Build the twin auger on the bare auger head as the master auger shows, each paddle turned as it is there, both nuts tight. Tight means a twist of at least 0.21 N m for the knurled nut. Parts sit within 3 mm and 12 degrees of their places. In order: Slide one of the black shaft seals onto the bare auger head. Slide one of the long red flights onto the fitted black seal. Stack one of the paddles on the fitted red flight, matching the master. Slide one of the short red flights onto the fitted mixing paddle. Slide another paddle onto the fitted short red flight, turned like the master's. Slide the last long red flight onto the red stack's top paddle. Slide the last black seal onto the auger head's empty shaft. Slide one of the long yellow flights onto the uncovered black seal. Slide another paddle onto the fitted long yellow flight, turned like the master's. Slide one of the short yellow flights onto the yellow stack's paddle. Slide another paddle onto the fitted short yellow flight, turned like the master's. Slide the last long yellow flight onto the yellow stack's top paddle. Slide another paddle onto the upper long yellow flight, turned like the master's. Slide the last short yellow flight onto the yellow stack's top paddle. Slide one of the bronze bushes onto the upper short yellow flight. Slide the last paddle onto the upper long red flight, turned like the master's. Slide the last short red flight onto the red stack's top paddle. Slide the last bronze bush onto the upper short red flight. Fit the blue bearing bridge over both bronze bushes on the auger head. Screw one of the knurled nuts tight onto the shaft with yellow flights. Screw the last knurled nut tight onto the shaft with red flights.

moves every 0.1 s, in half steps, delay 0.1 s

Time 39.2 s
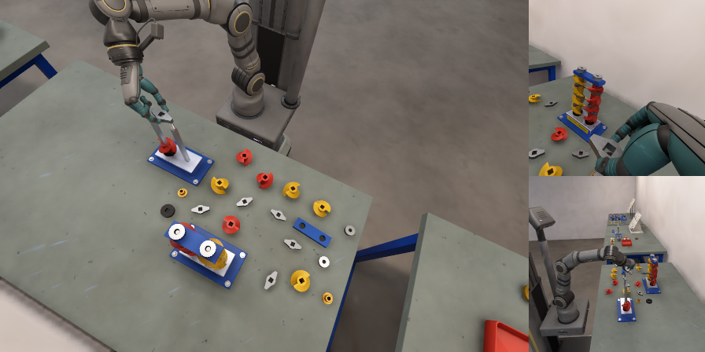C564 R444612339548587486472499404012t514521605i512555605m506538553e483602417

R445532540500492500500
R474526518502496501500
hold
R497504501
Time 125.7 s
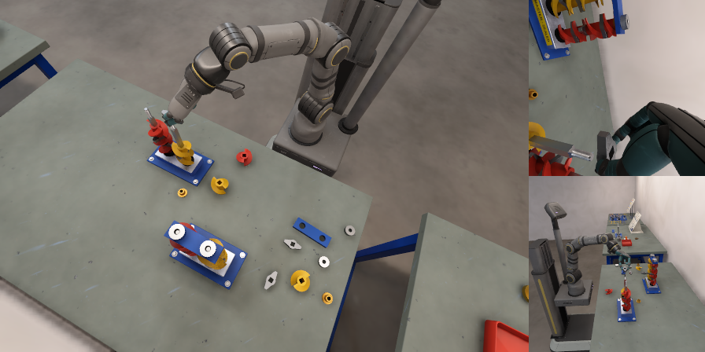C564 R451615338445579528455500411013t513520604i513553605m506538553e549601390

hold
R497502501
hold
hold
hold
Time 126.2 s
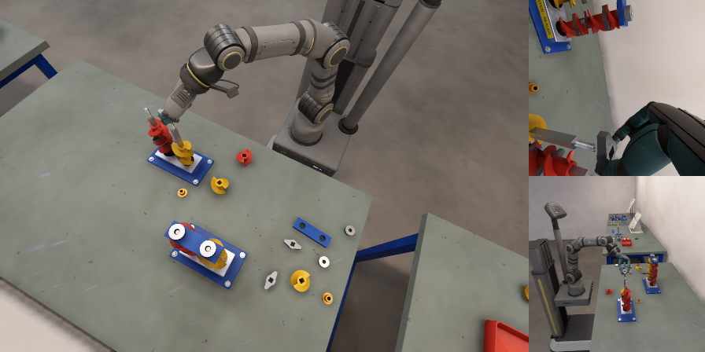C564 R449617340445579528455500411013t513520604i513553605m506538553e549601390

hold
R501500498
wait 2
R501502496501498498500
R499508496
R499524496500498500500
R498540499
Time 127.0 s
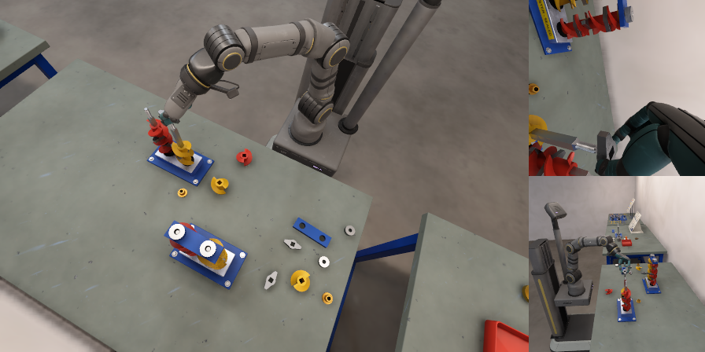C564 R449617339445579528455500411013t513520604i513553605m506538553e549601390

R500550500
R500556500
R500564500
R500572500
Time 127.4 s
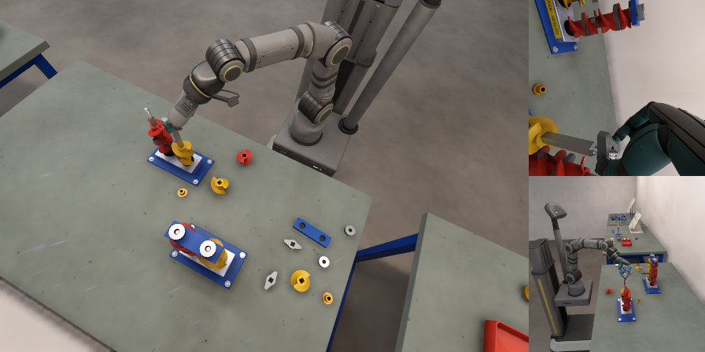C564 R449627339445579527455500410013t513520604i513553605m506538553e551600392

R501590498
R501600498
R501590498
R501568498
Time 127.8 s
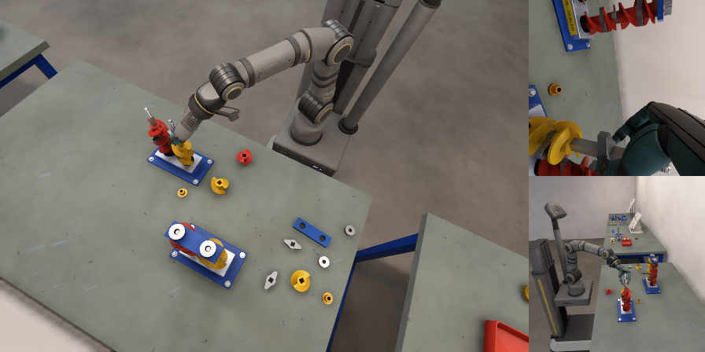C564 R449640339444579527455500410013t512520604i513553605m506538553e551600392

R501538498
hold
hold
hold
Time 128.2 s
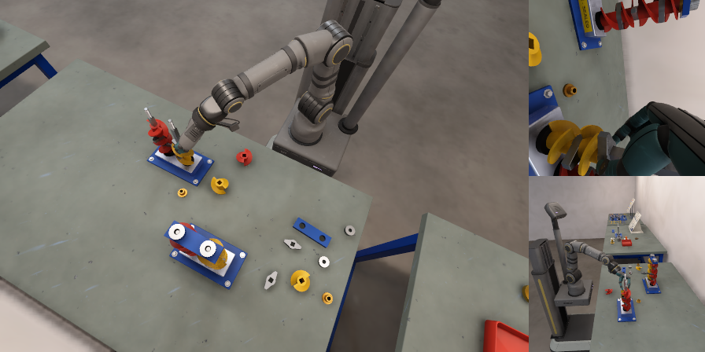C564 R449649339444579527455500410013t512520604i513553605m506538553e551600392

Rt502507499i501494499
R501500498501498498500t501500500i500499500
Rt500499500i500501500
R503496499500500500500t500498500i500501500
R513478494t500498500i500502500
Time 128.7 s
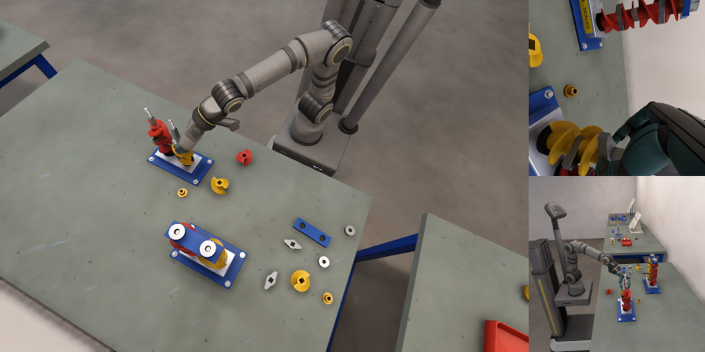C564 R449649339445579527456500410015t512518605i512554606m506538553e551600392

R531460484t500498500i500503500
R562456463t500493500i500510499m500499503
R586472444i500510499m500500505
R589516443501498498500t501497500m500500505
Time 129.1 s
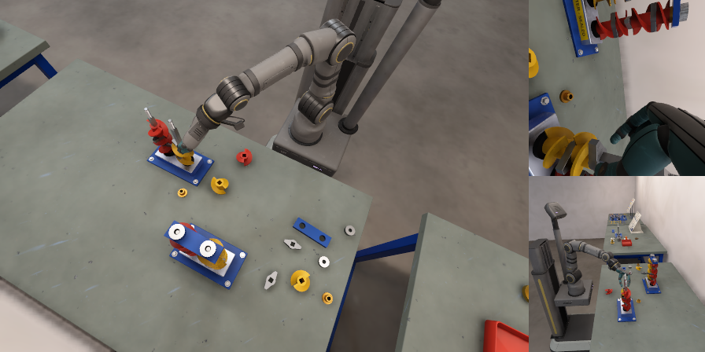C564 R454644337444579527456500410020t512515605i512559606m506537553e554600394

R577558451501494498500i500503500m500500505
R572586454501490498500m500500504
R574592448500488500500t500501500m500499504
R559584453500490500500
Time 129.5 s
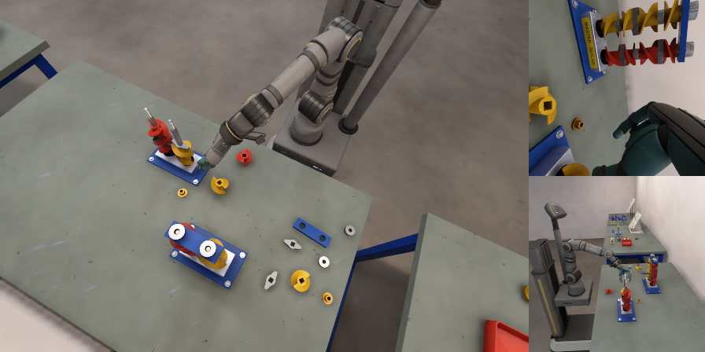C564 R471653326444579525459500409027t513512604i512566605m506537561e558600396

R537572469
R514546486499496497500
hold
hold
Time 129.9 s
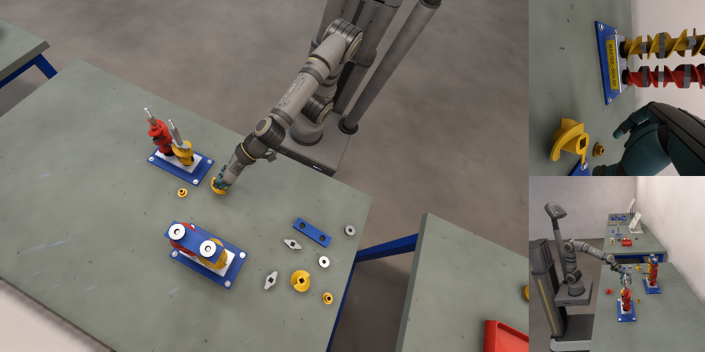C564 R477664321443579523462500407026t513513604i512566605m506536562e557600394

R498500499500500500500
hold
hold
hold
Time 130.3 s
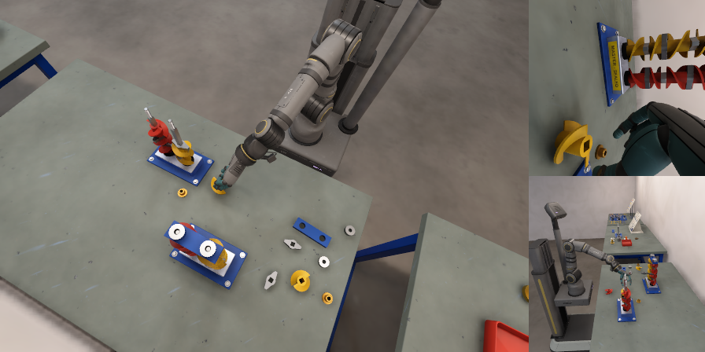C564 R477664321443579523463500407026t513513604i512566605m506536562e557600394

hold
hold
hold
R497500501
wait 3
R498520499
R498542499
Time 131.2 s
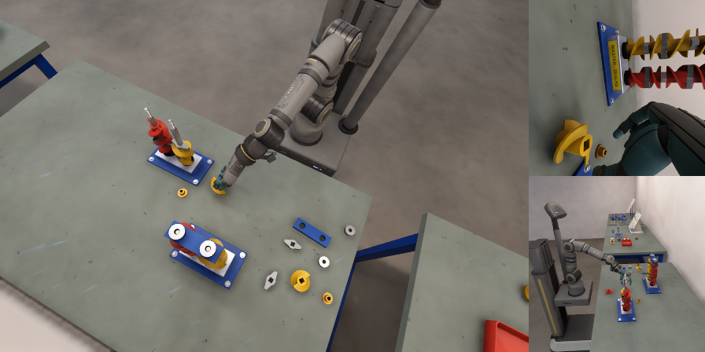C564 R477664321443579523463500407026t513513604i512566605m506536562e557600394

R498554499
R500548500
R500530500
hold
